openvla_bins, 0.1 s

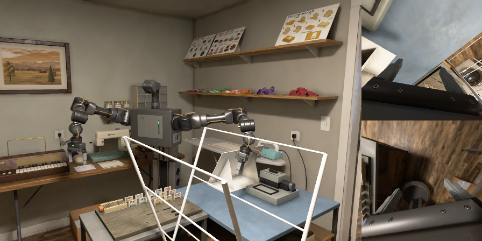R -651 258 1619, 0 99 14, -90 -6 43, 110. L 347 309 1539, -29 96 0, -39 -12 -91, 95. Base. Camera 1502, 0 -99 -14

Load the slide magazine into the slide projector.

128 128 128 128 128 128 255 108 129 125 130 122 130 221 128 128 128
